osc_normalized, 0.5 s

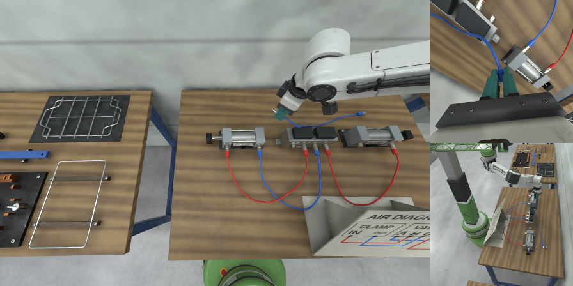R 779 -30 1041, 0 0 -100, -78 63 0, 14. Base. Head 0 69. Camera 498 195 1495, 36 0 -93, 0 -100 0

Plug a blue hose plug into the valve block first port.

[-0.275, -0.244, -0.006, 0.000, 0.003, -0.502, 1.00, 0.000, 0.000, 0.000, 0.000, 0.000]
